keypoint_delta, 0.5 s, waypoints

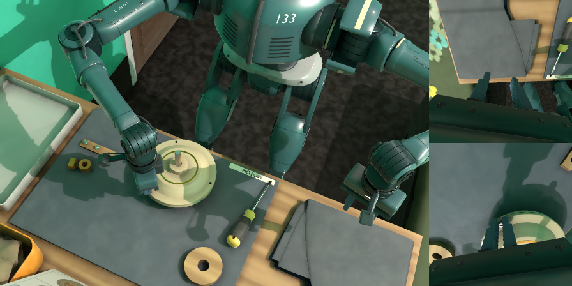R -128 1034 548, 0 100 0, -28 0 96, 10. L 346 913 432, 0 100 0, -77 0 64, 40. Base. Camera 1104, 3 83 55, 100 -4 0

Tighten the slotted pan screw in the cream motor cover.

R500501501491500503510500496 L500501500 B500500500
